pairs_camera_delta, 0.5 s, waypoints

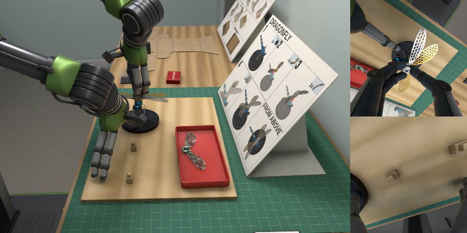R -144 88 831, 1 83 56, -29 53 -79, 126, tips 0 -102 127, 12 102 129, -12 101 129. L -104 -72 897, 0 84 54, -44 -48 76, 5, tips 0 11 144, 12 -13 146, -12 -10 146. Base. Camera 544, 0 -84 -54

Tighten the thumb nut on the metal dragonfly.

R: position x=-2 y=+5 z=+1 rotation rx=-2.4 ry=-0.3 rz=+0.5 thumb thumb_x=+0 thumb_y=+5 thumb_z=+4 index index_x=+0 index_y=+0 index_z=+0 middle middle_x=+0 middle_y=+0 middle_z=-1 | L: position x=+0 y=+0 z=+0 rotation rx=+0.5 ry=+12.8 rz=+8.2 grip=-5 thumb thumb_x=+0 thumb_y=-24 thumb_z=-14 index index_x=+0 index_y=+25 index_z=-13 middle middle_x=+0 middle_y=+18 middle_z=-9 | base forward=+0 left=+0 turn_left=+0.0
